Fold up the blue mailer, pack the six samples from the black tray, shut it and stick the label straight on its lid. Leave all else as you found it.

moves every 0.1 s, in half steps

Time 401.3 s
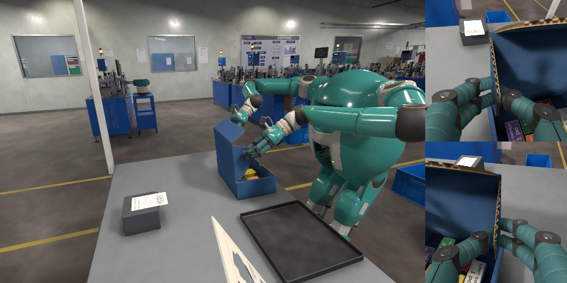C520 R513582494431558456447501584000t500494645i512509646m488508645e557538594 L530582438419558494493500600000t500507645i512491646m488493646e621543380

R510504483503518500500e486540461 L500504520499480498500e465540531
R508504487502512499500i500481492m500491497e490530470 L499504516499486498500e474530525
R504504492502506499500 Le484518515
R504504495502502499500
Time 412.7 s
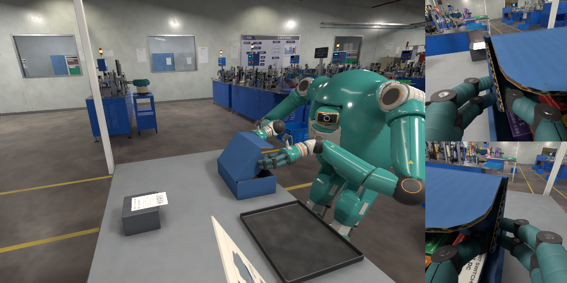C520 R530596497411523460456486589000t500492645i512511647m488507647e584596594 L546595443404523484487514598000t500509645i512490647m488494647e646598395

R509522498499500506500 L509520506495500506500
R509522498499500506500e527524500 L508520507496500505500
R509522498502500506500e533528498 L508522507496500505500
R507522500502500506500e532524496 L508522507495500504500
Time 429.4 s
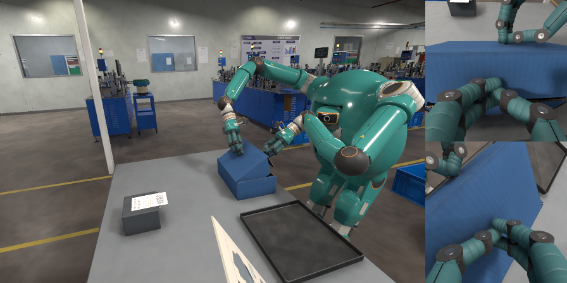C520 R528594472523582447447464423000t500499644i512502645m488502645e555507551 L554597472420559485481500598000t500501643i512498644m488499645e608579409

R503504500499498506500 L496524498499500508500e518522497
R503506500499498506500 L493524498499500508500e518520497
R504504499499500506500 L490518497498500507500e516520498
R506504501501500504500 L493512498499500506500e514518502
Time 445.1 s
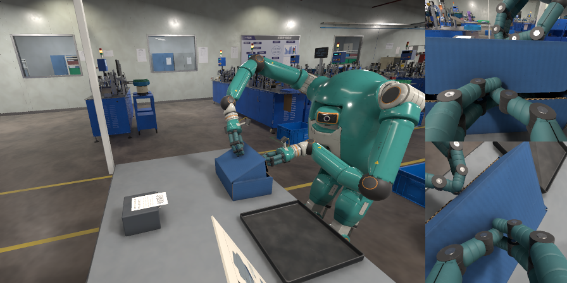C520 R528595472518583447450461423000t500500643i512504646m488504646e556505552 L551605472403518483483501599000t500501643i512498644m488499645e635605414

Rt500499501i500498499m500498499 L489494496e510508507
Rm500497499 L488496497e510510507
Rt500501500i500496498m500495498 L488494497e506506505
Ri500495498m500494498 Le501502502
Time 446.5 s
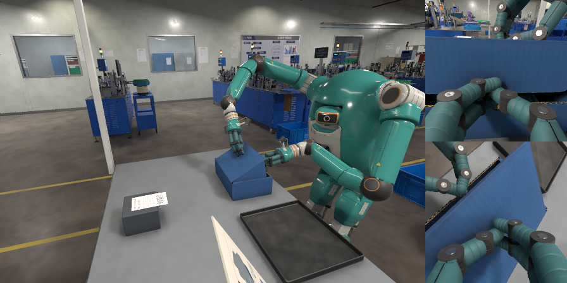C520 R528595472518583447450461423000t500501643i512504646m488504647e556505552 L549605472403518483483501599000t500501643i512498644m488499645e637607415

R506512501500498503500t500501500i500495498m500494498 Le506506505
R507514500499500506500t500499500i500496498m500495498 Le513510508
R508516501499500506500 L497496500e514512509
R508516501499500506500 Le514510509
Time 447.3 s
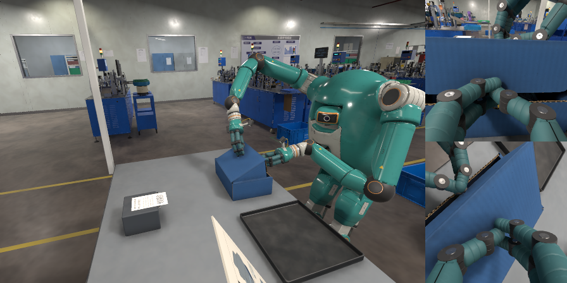C520 R529595473511582444454454424000t500502642i512506646m488505647e557503554 L549606472403518483483501598000t500501643i512498644m488499645e643611419

R511526502501498504500 L496496498e513510510
R514530502501498504500 Le514510512
R514532502499500506500 L498496497e516510511
R514534502 Le512508509
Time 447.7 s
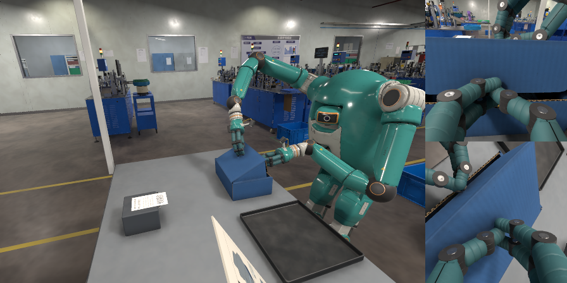C520 R529595473507582443456452424000t500502642i512506647m488505647e557502555 L550606472403518483483501599000t500501643i512498644m488499645e647613422

R513534500501498502500
Ri500494498
R510526500500500500500
hold
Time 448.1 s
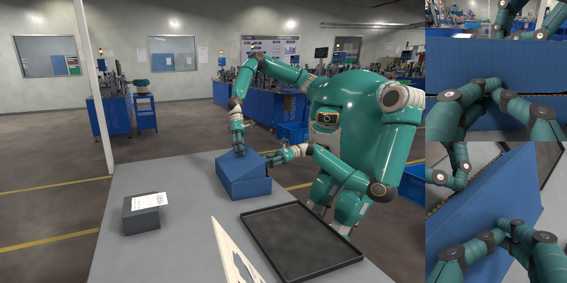C520 R529596473507582443456451425000t500503642i512507647m488505647e557502555 L551607472403519483483501598000t500501643i512498644m488499645e648614422

hold
L490484500502500496500
L490482500506500488500
L492482499506502485500
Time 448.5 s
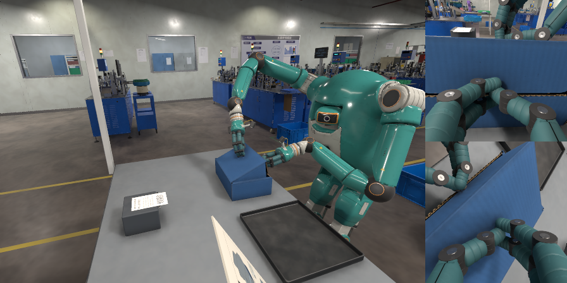C520 R529596473506582443456451425000t500503642i512507647m488505647e557502555 L550607472405527483483499598000t500500643i512498644m488499645e647614423

L492482499506502485500
L492482499505500484500
Rt500497502i500496499m500496499 L494488499506500481500e472492509
R503506500t500500501i500495498m500495498 L496492501506500481500e472492509
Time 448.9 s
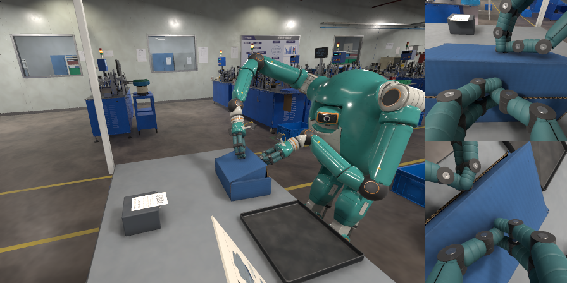C520 R530598473507582444456452424000t500501643i512505647m488505647e557503555 L550605472409540485483498598000t500500643i512498644m488499645e643614425

L497494500506500481500e474492512
Rt500496502i500497499m500497499 L497496500504500479500
Rt500499500i500495498m500494498 L496496501506500481500
Rt500495502i500498499m500498499 L496498501503500488500
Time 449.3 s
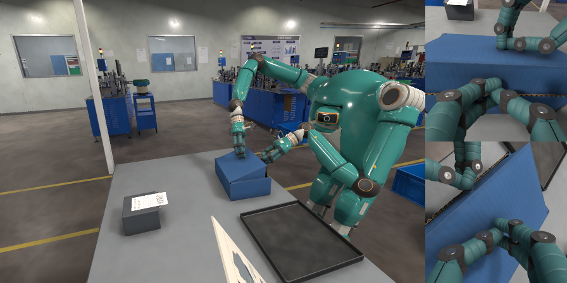C520 R530599473507582444456452424000t500500643i512505647m488505647e557503555 L550604472416552487482496598000t500500643i512498644m488499645e638612428

Rt500496501i500497499
Rm500498499
Rt500498501i500496499m500497499
Rt500500501i500495498m500496498
Rm500495498
Rt500499501i500496498m500496498
Rt500497501i500497499m500497499
R503506500500500500500t500496502i500498499m500498499 L497500500
R503508500500500503500t500497502i500497499 L499498498
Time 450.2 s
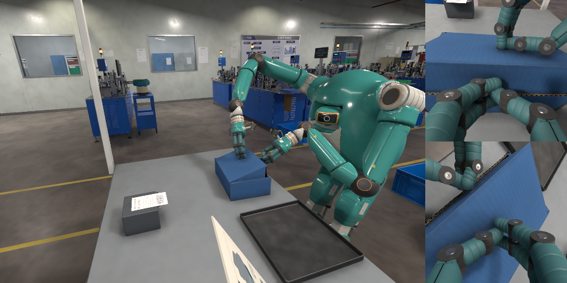C520 R530599473506582443456451424000t500500643i512505647m488505647e557503555 L550604472416553487482497598000t500500643i512498644m488499645e637612429

R506510501499500506500t500498501m500497498 L502496499
R506512501498500507500i500496498 L506496498
R506512501498500507500 L509496498
R506510501499500508500t500501500i500495498m500495498 L509496498
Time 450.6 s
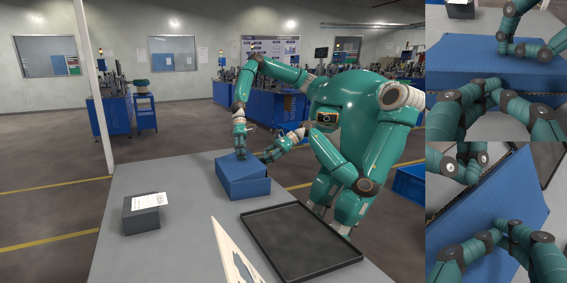C520 R531601473502582442459448425000t500500643i512505647m488505646e557503556 L552603471416553487482497598000t500500643i512498644m488499645e638612428

R506510501497498510500t500502499i500494497m500494497 L509494498
R506512501497498510500t500502499 L509494498
R504512502499500508500t500502499 L509494498
R503510500499500508500t500504498i500493497m500492497 L508494497
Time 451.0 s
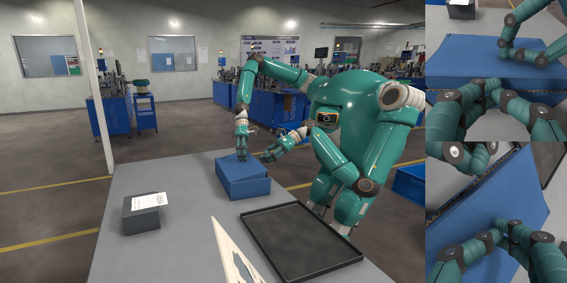C520 R532602473497581441463444426000t500500643i512504646m488504646e557503556 L553602471416553487482497598000t500500643i512498644m488499645e638613428

R503510500497500510500t500501500i500496498m500495498 L508496497t500486492i500510495m500512493
R503512500497500510500 L509496498t500483490i500513494m500515492
R503510500498500507500 L509496498t500482488i500514493m500516491
R503508500498500504500 L506496498t500482489i500513493m500515492e497498492
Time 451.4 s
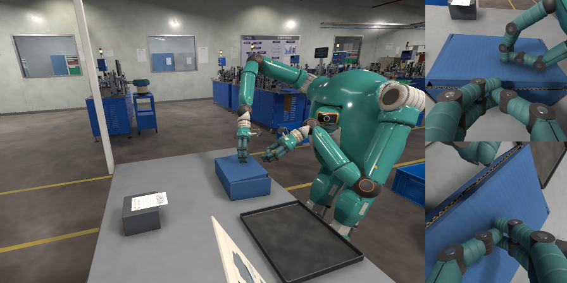C520 R532604473492579439467440427000t500500643i512504646m488504646e556503556 L555601470416553487482497598000t500500643i512498644m488499645e639613428

R501506502500500503500 Lt500484490i500512494m500514492
hold
Rm500495498
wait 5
R500502500498500501500
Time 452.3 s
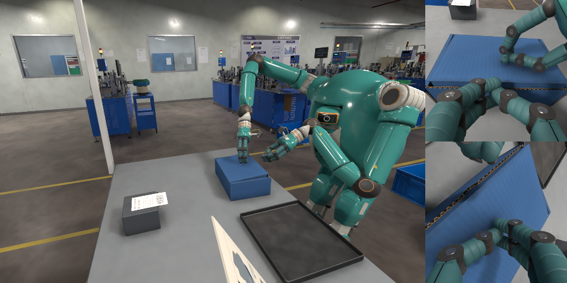C520 R533604474491579439468440427000t500500643i512504646m488504647e556503557 L555600470416553487482497598000t500501643i512498645m488499645e638612427

R500504500500500503500
R500504500500500503500
R500504500500500503500
R500506500
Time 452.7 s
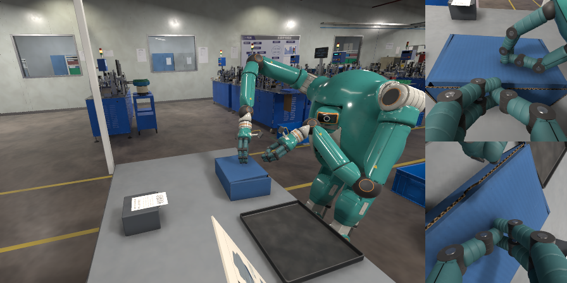C520 R533605474489578439469439427000t500500643i512504646m488504647e556504557 L555600470416553487482497598000t500501643i512498645m488499645e638612427

R502506499500500503500
R502506499498500504500
R500506500
R500506500500500503500
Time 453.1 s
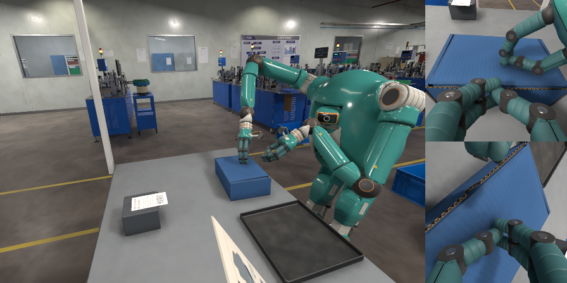C520 R533606474488577438470437428000t500500643i512504646m488504647e556504557 L555600471416553487482497598000t500501643i512498645m488499645e638612427

R500506500
R500508500
R500510500
R500508500
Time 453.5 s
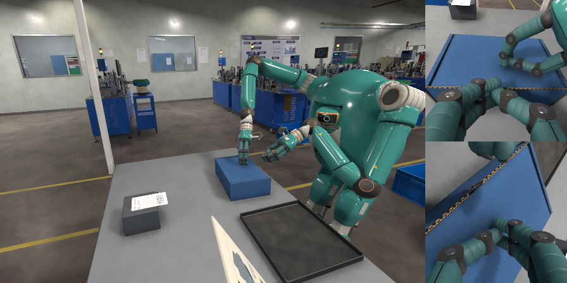C520 R533607474487577438471437428000t500500643i512504646m488504647e556505556 L555601470416553487482497598000t500501643i512498645m488499645e638612427

R499508498
R499510498
R500512500
R500514500
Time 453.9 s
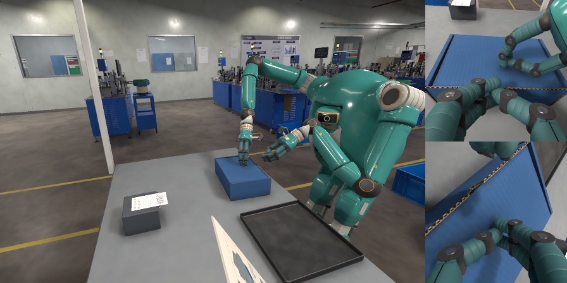C520 R533607474486577438471437428000t500500643i512504646m488505646e555506556 L556600471416553487482497598000t500501643i512498645m488499645e638612427

R500518500
R499500498500500500500
R499500498502500499500
hold
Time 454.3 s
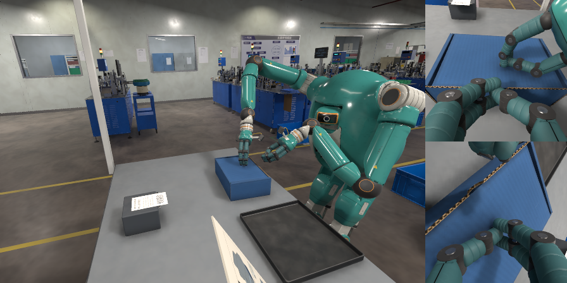C520 R533607474486577438471437428000t500500643i512504646m488504646e556505556 L555601470416553487482497598000t500501643i512498645m488499645e638613427

hold
hold
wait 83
R500498500
R500492500
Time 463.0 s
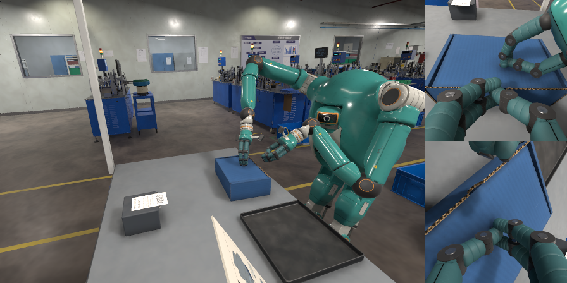C520 R533607474486577438471437428000t500500643i512504646m488504646e556505556 L555601470416553487482497598000t500501643i512498645m488499645e638612427

R500484500499500498500t500499501i500497499m500497499
R498478501
R494476502t500499500
R491478504t500499500
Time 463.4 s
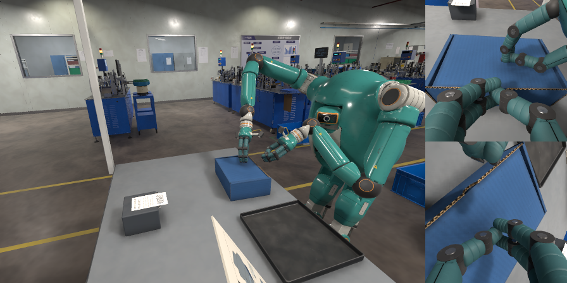C520 R532603474487577438470437428000t500499644i512504647m488504647e557502558 L555600470416553487482497598000t500501643i512498645m488499645e638612427

R490480507
R488480511t500502499i500495498m500496498
R485482514t500503499m500495498
R482486516i500495498
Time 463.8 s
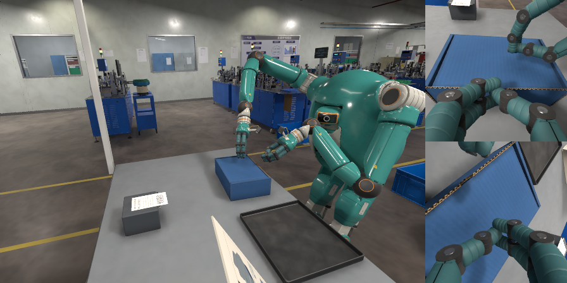C520 R530599476487577438470437428000t500499643i512504646m488504647e558500560 L555600470416553487482497598000t500501643i512498645m488499645e638612427

R485490514t500503499i500495498
R488492511
Rt500502499i500496498m500496498
hold
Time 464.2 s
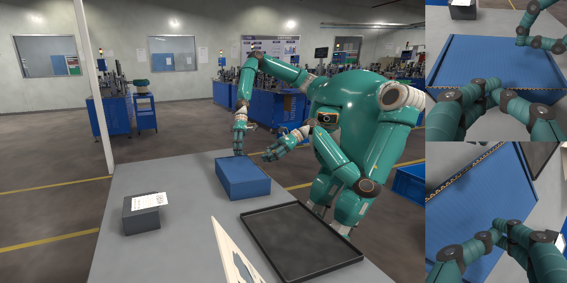C520 R527597479487577438470437428000t500499643i512503647m488503647e558500563 L555601470416553487482497598000t500501643i512498645m488499645e638612427

Ri500495498
Rt500504498i500495497m500495497
Ri500494497m500494497
Rt500505498i500493497m500493497
Rt500507496i500492496m500492496
hold
Rt500506497
Rt500509496i500490495m500490495
Rt500510495
Rt500509495
Rt500506497i500492496m500492496
hold
Rt500507497i500491496m500491496
Rt500507496
Rt500506497i500492496m500492496
Rt500504498i500494497m500494497
Rt500505498i500493497
Rm500493497
hold
Rt500503498i500495497m500495497
Rt500501499i500496498m500496498
Rt500502499
Rt500509495i500490495m500490495
Rt500510495
Rt500509495
Rt500508496
Ri500491496m500492496
Rm500491496
hold
Rt500507497i500492496m500492496
Rt500505498i500493497m500493497
Ri500494497m500494497 B500501499
Rt500503499i500495498m500496498 B503505495
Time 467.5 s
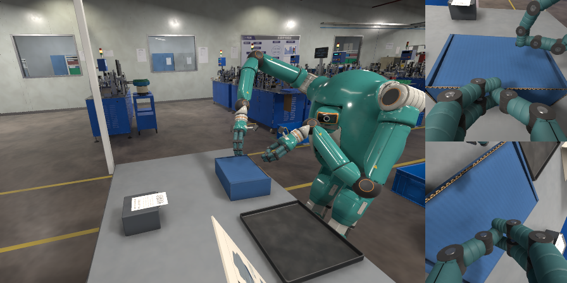C520 R527597479487577438470437428000t500500643i512503646m488503646e558500563 L555601471416553487482497598000t500501643i512498645m488499645e638612427

Rt500502499i500496498 B507512489
Rm500496498 B511520482
Rt500502499i500496498m500496498 B514526476
Rt500503499m500495498 B516530472
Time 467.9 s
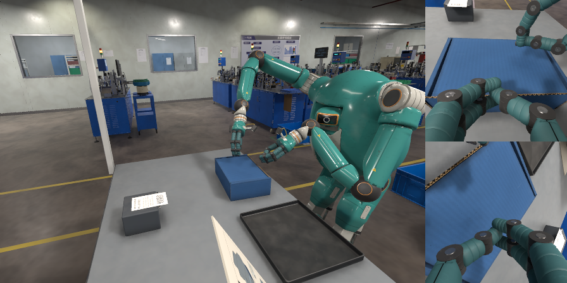C520 R525597477484577438468437430000t500499643i512503647m488503646e559500559 L552601468416553490486497599000t500501643i512498645m488499645e632612420

Ri500495497 B517531470
B517531470
Rt500501499i500496498m500496498 B516529471
Rt500502499 B514526475
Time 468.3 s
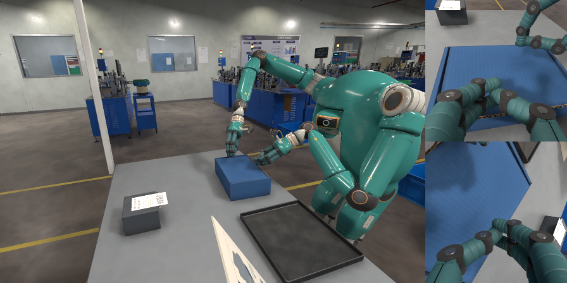C520 R519597474478577440461437433000t500499644i512503646m488503647e561500553 L545601462415553499496497600000t500501643i512498645m488499645e621612408

Rt500503499i500495498m500495498 B511520481
Rt500506497i500493496m500493496 B507513488
Rt500505498i500494497m500494497 B503506494
Rt500503499i500495498m500495498
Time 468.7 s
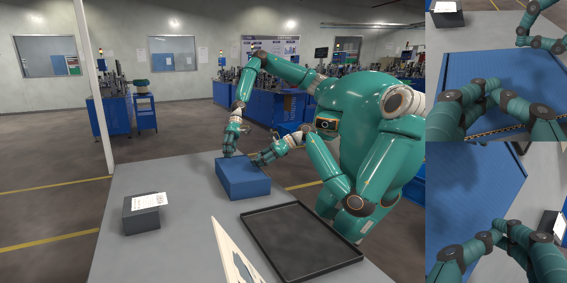C520 R516597472476577441458437435000t500500643i512503646m488503646e561500550 L542601460415553502500497600000t500501643i512498645m488499645e616612402

Rt500505498i500493497m500493497
Rt500504498i500494497m500494497
Rt500501499i500497498m500497498
Rt500501500
